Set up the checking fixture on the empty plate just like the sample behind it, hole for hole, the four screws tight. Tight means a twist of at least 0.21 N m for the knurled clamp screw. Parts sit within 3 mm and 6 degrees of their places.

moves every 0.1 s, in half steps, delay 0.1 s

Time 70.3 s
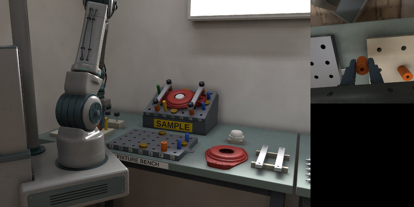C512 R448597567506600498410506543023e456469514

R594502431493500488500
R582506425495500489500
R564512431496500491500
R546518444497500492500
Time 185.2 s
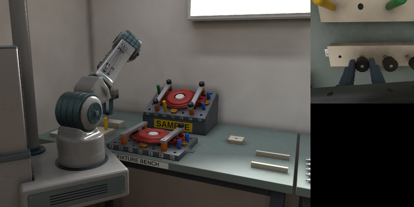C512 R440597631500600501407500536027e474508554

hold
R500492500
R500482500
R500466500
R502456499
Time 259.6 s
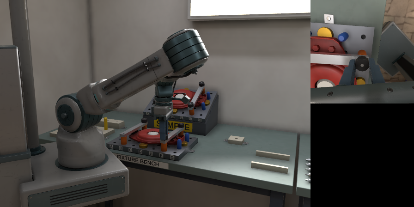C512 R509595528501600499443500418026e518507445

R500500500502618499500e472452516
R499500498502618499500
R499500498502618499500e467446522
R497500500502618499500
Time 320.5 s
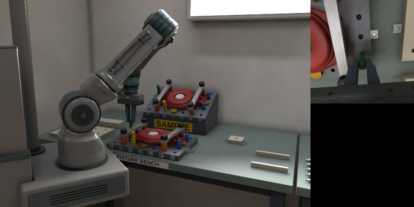C512 R473595583499600499410499543015e505493513

R500510500e508510501
R502506499
R500504500500500500512
hold
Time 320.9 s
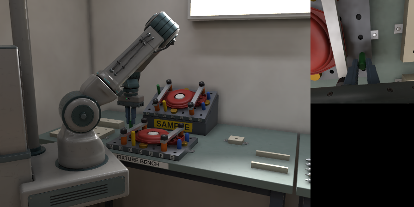C512 R473596583499600499410499543015e506494513

hold
hold
hold
R502492499
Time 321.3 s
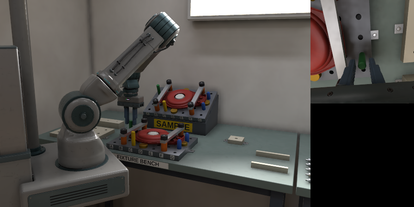C512 R473597583499600499410499543027e506495513

R502484499
R500470500
R497460500
R496448501
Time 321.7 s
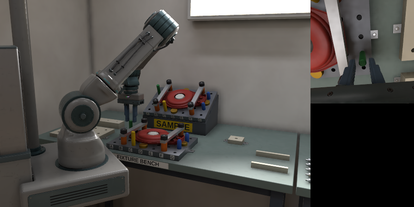C512 R473590583499600499410499543027e505492511

R490440500500500500540
R468432504500500500540e478474487
R442430508500500500540e470474500
R417446511500500500540e461476518
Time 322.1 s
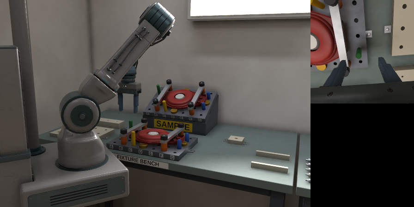C512 R467578584499600500410499544074e500487509

R401468513502500499535e456480535
R396488514e455488543
R399496514e455496547
R415500513e462500543
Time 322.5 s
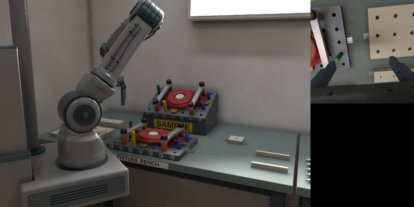C512 R444574587500600500410500543109e491484517

R433498510e469500532
R455498506e479500523
R471500501
R486500501
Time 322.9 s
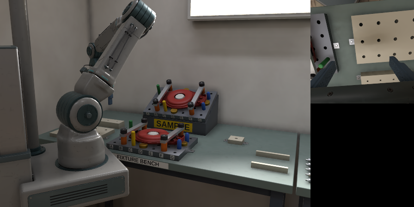C512 R436574588500600500410500544109e486484522

hold
hold
hold
hold
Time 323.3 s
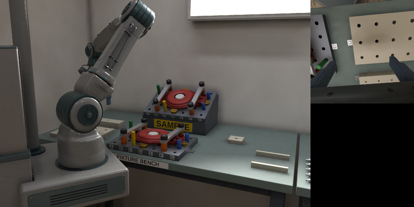C512 R435574589499600500410499544109e486484522

hold
hold
hold
hold
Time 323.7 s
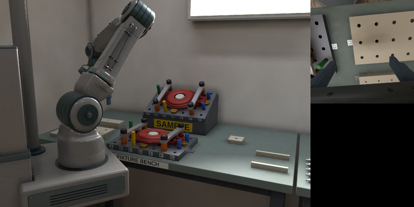C512 R435574589499600500410499543109e486484522

hold
hold
hold
hold
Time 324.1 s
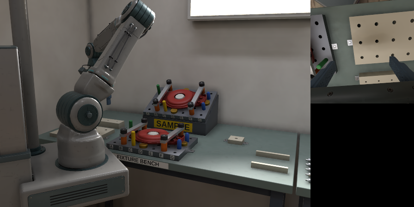C512 R435574589499600500410499543109e486484522

done
